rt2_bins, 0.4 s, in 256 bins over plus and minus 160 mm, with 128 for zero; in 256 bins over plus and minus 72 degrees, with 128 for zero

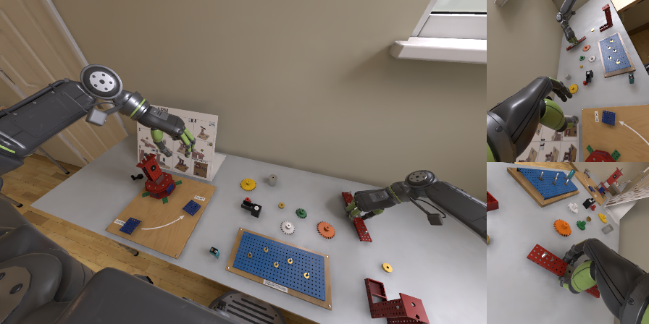R 513 -293 823, 0 -1 -100, -23 97 -1, 29, tips 15 24 124, 24 67 125, 6 67 125, -10 40 59, -21 40 54. L 388 328 1082, 0 0 -100, -42 91 0, 40, tips 15 -19 125, 23 -74 125, 6 -75 126, -10 -40 66, -21 -39 60. Base. Head 18 44. Camera 101 26 1403, 68 22 -70, 31 -95 0

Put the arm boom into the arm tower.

0 114 121 182 128 128 128 217 128 128 128 128 128 128 128 128 128 128 128 128 128 129 127 128 128 128 128 128 128 148 128 128 128 128 128 128 128 128 128 128 128 128 128 128 128 128 128 128 128 128
